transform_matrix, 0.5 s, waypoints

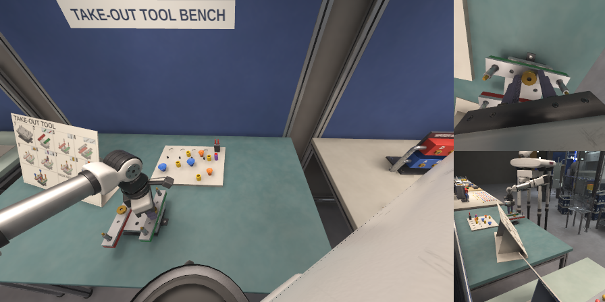R 595 45 94, 0 0 -100, -100 7 0, 36. Base. Camera 241 -40 627, 62 -35 -70, -49 -87 0
matrix: -0.073 -0.997 -0.002 0.595 -0.997 0.073 -0.001 0.045 0.001 0.002 -1.000 0.094; gripper: 0.036
base: 0.000 0.000 0.000

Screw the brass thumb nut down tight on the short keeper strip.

matrix: -0.073 -0.997 -0.001 0.595 -0.997 0.073 0.002 0.045 -0.002 0.001 -1.000 0.094; gripper: 0.000
